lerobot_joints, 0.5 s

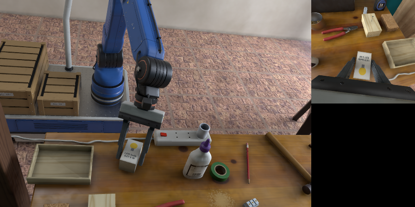R joints 82 20 85 -21 47 -141, 319 -925 28, -19 -50 -84, -94 35 1, 61. Camera 219 -1416 726, 20 71 -67, 98 -13 16
{"j1.pos": 82.0, "j2.pos": 20.4, "j3.pos": 85.3, "j4.pos": -20.7, "j5.pos": 47.1, "j6.pos": -141.4, "grip.pos": 48}

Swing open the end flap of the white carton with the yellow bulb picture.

{"j1.pos": 83.6, "j2.pos": 24.5, "j3.pos": 77.1, "j4.pos": -13.1, "j5.pos": 57.7, "j6.pos": -148.1, "grip.pos": 48}
